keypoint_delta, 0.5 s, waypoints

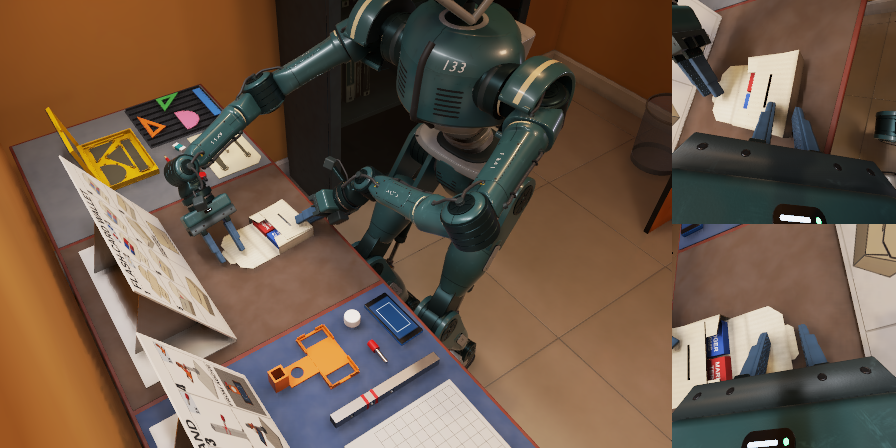R -244 1010 928, 47 75 -46, -78 11 -62, 40. L -78 998 1021, -71 68 19, 65 54 53, 25. Base. Camera 1032, 0 71 71, 100 1 0

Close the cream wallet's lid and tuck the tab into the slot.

R500505500499501500499501500 L500503500498498498504503503 B500500500
